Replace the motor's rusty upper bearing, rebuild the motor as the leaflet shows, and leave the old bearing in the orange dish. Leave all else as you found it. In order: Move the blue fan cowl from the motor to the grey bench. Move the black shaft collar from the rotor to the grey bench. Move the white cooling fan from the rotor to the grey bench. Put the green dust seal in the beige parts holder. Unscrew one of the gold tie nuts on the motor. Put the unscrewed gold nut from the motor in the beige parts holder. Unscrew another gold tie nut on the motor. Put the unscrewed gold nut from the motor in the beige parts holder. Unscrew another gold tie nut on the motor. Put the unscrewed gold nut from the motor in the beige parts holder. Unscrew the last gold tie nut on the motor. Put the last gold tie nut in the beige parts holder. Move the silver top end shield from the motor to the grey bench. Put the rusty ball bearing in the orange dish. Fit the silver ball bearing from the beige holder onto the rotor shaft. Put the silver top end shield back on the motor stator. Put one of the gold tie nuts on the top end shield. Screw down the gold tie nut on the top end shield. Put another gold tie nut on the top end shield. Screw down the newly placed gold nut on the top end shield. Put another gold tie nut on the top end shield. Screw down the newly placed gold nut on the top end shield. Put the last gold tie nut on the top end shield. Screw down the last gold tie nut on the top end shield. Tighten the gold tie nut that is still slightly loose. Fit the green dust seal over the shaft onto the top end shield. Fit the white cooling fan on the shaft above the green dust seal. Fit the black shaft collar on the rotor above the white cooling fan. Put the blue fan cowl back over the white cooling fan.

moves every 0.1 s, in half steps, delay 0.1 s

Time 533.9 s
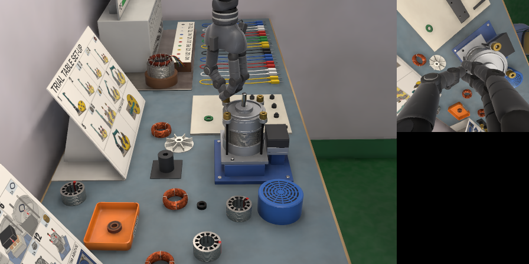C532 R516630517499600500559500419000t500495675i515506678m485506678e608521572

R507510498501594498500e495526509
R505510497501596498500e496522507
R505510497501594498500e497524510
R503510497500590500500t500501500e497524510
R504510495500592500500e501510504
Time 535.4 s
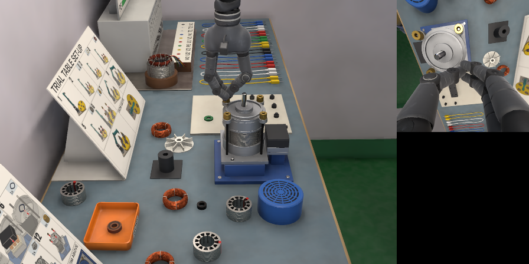C532 R518630516500600500409500541000t500495674i515503677m485506678e607526573

hold
hold
hold
Re502500501
R498508499e501490496
R498498499e505474491
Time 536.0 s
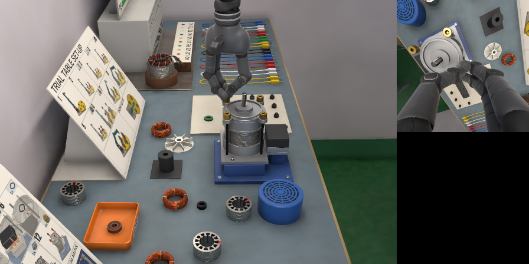C532 R518630516500600500414500550000t500496675i515504677m485506678e607525573

R498484499e509458486
R501462498e514446482
R501442498e518450485
R504450495t500497501i500502500m500501500e516464490
R501470496e507474490
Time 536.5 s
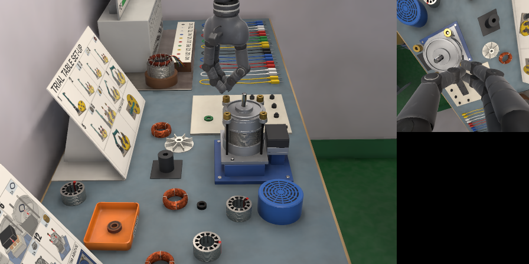C532 R518622517500600500414500551000t500495676i515505678m485506678e611512568

R499486497e502486494
Rt500500499i500499499m500498499e500498500
Rt500501499i500498499m500497499
Rt500502499i500497499m500496499
Rt500500501i500499500m500498500
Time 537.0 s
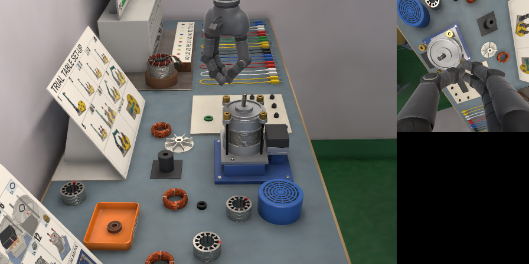C532 R517620517500600500414500551000t500494675i515506678m485506678e611510567

Rm500499500
Rt500499501
R501498496i500501500m500500499
hold
Rt500499500
Ri500499500m500499500
hold
Rt500497501i500502501m500502501
Rt500481507i500521506m500521506
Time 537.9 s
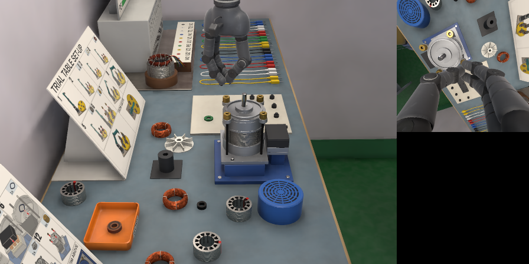C532 R518620516500600500414500551000t500493676i515506678m485507678e611510567

Rt500450510i500550508m500551508
Rt500433503i500566502m500561503
Rt500440495i500559495m500560495
Rt500466493i500537493
Rt500481494i500520494m500522494
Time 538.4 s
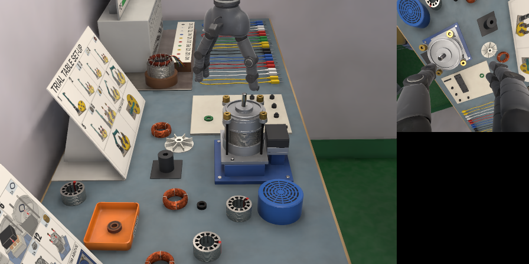C532 R518620516500600500414500551142t500417680i515581682m485582682e611510567

Rt500491496m500509496
Rt500494497m500504498
R500496500500498500500t500505499i500494499m500494499
R499498510500490500500t500511500i500489500m500489500
R495500523500476500500t500511499i500490499m500489499
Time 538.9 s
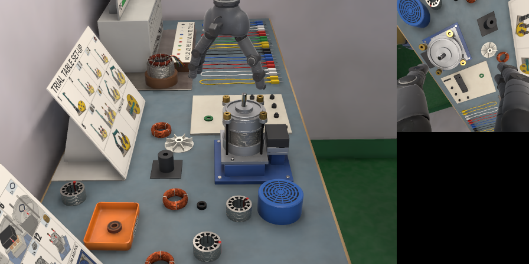C532 R517620518500600500412500547145t500415677i515582679m485583679e611510567

R490504539500462500500t500509499i500490499m500490499
R487512546500452500500t500507500i500490500m500489500e506506506
R489522547500446500500t500506500i500489500m500488500e504506506
R489530541500446500500t500506500i500488500m500488500e500510506
R490538537501448503500t500507500i500489500m500488500e496516507
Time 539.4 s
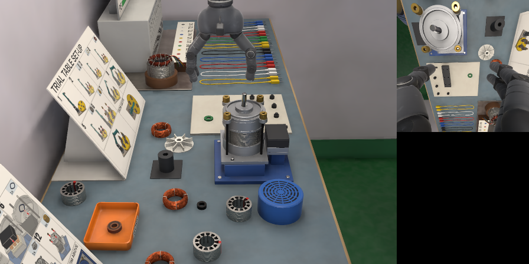C532 R514625530501600499400501503115t500428677i515566678m485565678e612511568

R491542533501450503500t500508500i500488500m500488500
R494544532500452500500t500508500i500488500m500488500
R493544529500452500500t500508500i500488500m500488499
R493544529501452503500t500509500i500488495m500488494e491536514
R493544527501450503500t500509500i500488489m500488488e494544519
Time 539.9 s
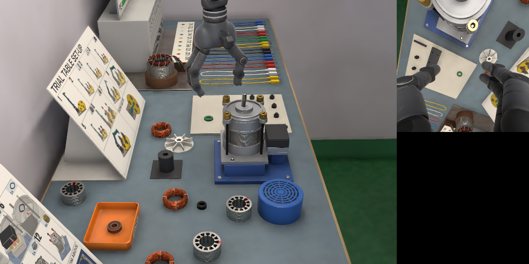C532 R511638540500600500410500457084t500440677i515547677m485546676e610517571

R495544530500450500500t500510500i500487483m500487484e491540514
R493546529500452500500t500510499i500489487m500489488e489540513
R491544529501452503500t500511492i500490493m500490494e492550518
R493546529501450503500t500512487i500490498m500491498e493548517
R495546530500450500500t500512484i500494500m500494500e493548515
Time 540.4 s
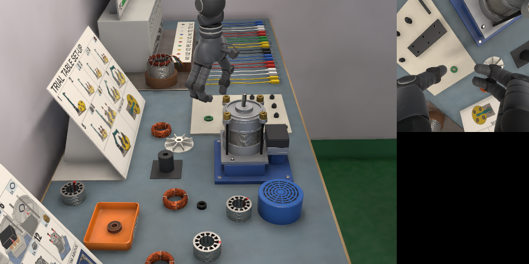C532 R509652549500600499440500420048t500458670i515529660m485528660e609528575

R493544529500452500500t500511489i500495500m500496500e493548515
R493546529501452503500t500509495
R493544529501454503500t500507499e491536508
R494538525502456501500t500505500e493546510
R495532522500464500500t500504500e493540508
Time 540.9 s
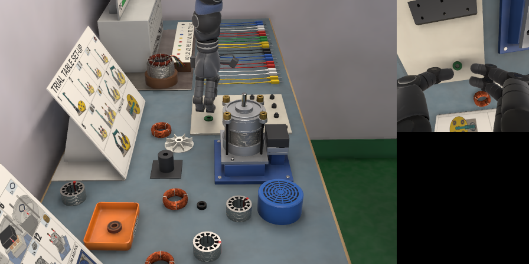C532 R507665558500600500482500402030t500472659i515524660m485524660e606539578

R498520514500476500500
R500510506501486503500
R500500500
hold
hold
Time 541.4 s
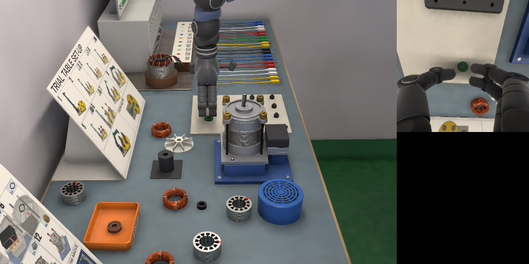C532 R506668560500600500494500400028t500474659i515524660m485524660e606541578

hold
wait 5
R501508496
R503518497
R503524499501498498500
R503526499
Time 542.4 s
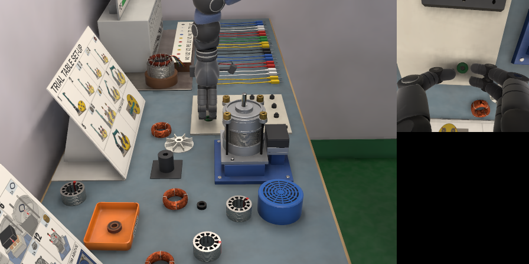C532 R506672560500600500495500400028t500474659i515524660m485524660e605543578

R501520496
R501510498e497522503
R503502499e501518504
Re497512501
hold
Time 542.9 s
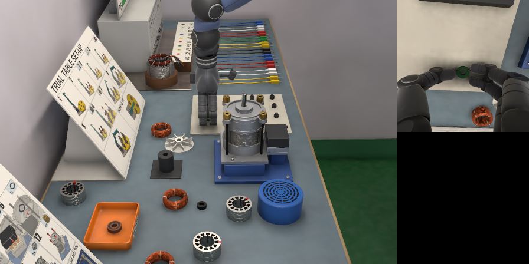C532 R507676560501600500495500400028t500474659i515524660m485524660e605546579

hold
Rt500504500i500495500m500495500
hold
Rt500504500i500495500m500495500
Rt500504500i500495500m500495500
Ri500495500m500495500
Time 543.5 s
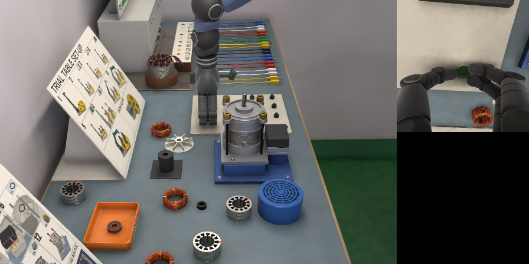C532 R507676560501600500495500400018t500478659i515518661m485519660e605546579

Rt500499500i500499500m500499500
Rt500500498i500498498m500498498
Rt500502498i500498498m500498498
R501494498
R501490498t500503499i500497499m500497499
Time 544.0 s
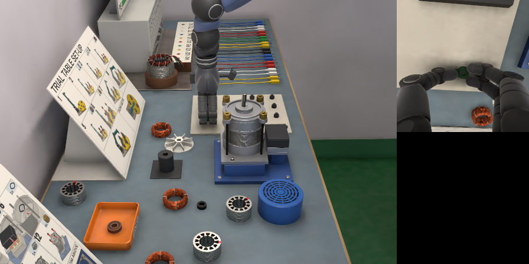C532 R507675560501600500495500400016t500478658i515517660m485517660e605546579

R501482496
R501476496
R503464490
R506444481
R513422466
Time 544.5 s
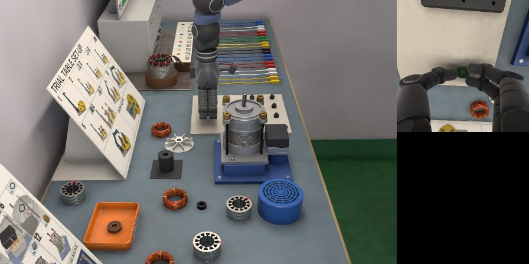C532 R507667558500600500495500400016t500478658i515517660m485517660e607543579

R520408452e514454494
R523404442
R522402438
R523406434
R527410429e509454486
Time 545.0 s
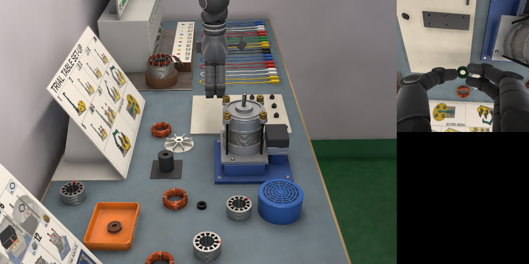C532 R513642543499600500495500400016t500478658i515517660m485517660e613529577

R530418421
R533430410
R538444403e497452476
R538462401e493424458
R534474406e493426458
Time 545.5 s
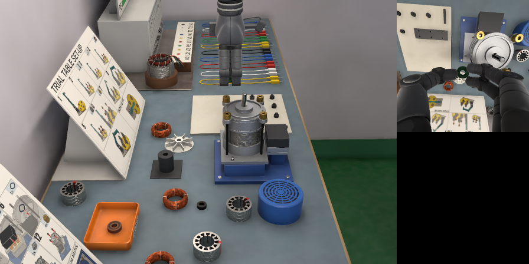C532 R522625519500600501495501400016t500478658i515517660m485517660e614513570

R530484419e492462474
R523494442e493490489
R515498465
R509498480
hold
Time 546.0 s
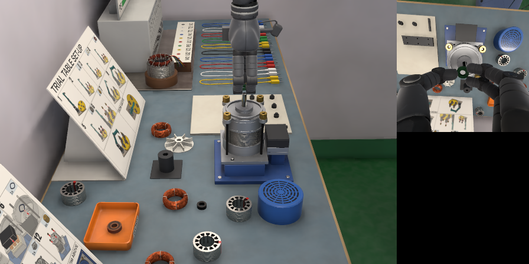C532 R527623506500600500495500400016t500478658i515517660m485517660e612507566

R502498494
hold
hold
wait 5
R503502497
R504508495
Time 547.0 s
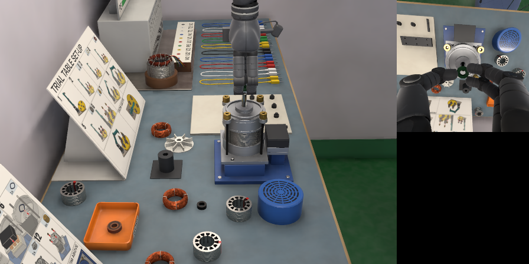C532 R527624505500600500495500400016t500478658i515517660m485517660e612507566

R503510497
R503510497
R501512496
R501514496
R501518496
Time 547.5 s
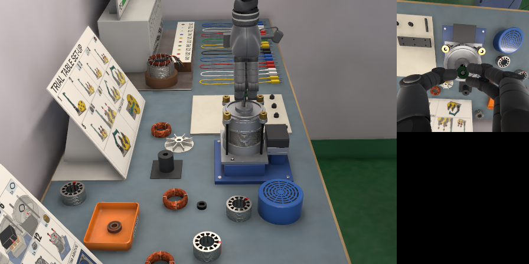C532 R527628505501600500495500400016t500478658i515517660m485517660e610510567

R501522496
R501524496
R501520498
R503514499
R503510497
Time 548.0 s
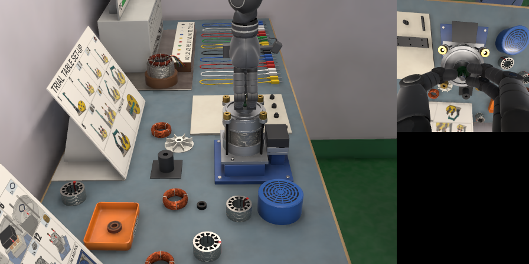C532 R527634505501600500495500400016t500478659i515517660m485517660e609513568

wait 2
Rt500502499m500498499
Rt500501500i500499500m500499500
Rt500499500i500501500m500501500
Rt500498500i500502500m500503500
Rt500496500i500504500m500504500
Rt500495500i500505500m500505500
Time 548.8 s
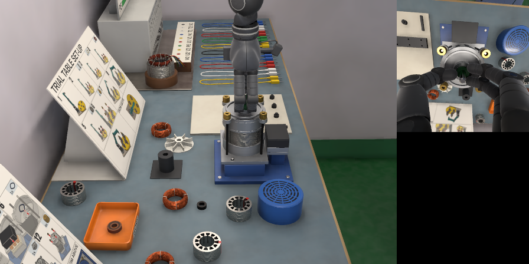C532 R527635505501600500495500400019t500477658i515518660m485518660e608514568

Rt500489500i500516500m500514500
Rt500490500i500520499m500516500
Ri500519499m500512500
Ri500506500
R501496498i500498500m500501500
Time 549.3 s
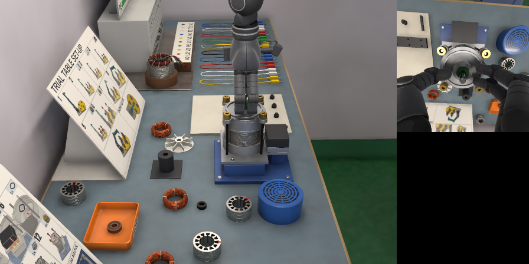C532 R527635505500600500495500400050t500465658i515539660m485535660e608514568

R501490498
R501480496i500497500e505488497
R501464496i500498500
R496452499500504500500
R467452517502518501500
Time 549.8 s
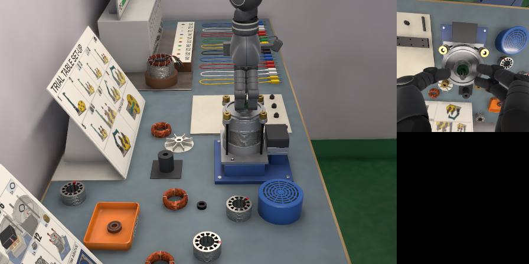C532 R527630505500600500495500400049t500464658i515535660m485535660e610510567

R437470532500532500500e480496485
R422512540500542500500
R422552540502550501500
R428576540502552501500
R433584537502550501500e446562497
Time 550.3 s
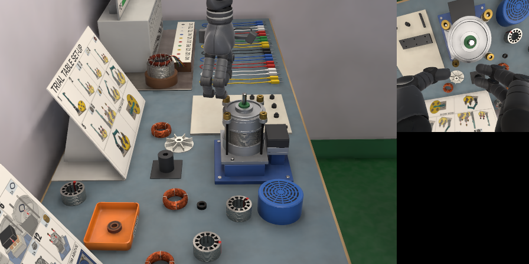C532 R509632515501600499459500409048t500464658i515535660m485535660e599517564

R436584534501550503500e447562494
R437584532503550503500
R440582531503548503500
R442578530503544503500
R452564525503536503500
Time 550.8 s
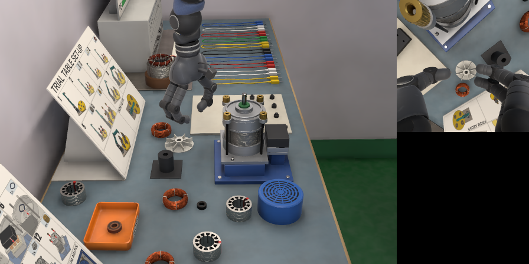C532 R491656526502600499422501437048t500464658i515535660m485535660e585534562

R463550517501530503500e473544493
R477532512501520503500
R488516505501510503500
R494506500501504503500
hold
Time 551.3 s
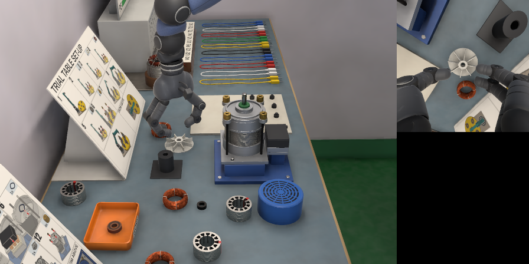C532 R483666530501600500411501455048t500464658i515535660m485535660e580541560

hold
hold
hold
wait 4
R504512499
R504528501500502500500
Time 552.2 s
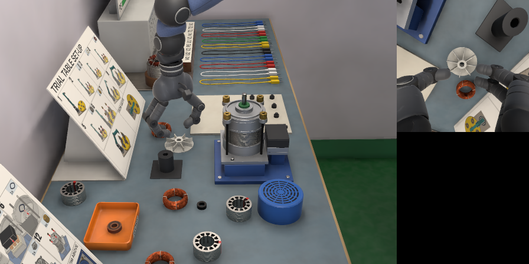C532 R483668530500600500411500455048t500464658i515535660m485535660e580542561

R504540501
R503542499
R501532496e490520497
R501516496
R501504496
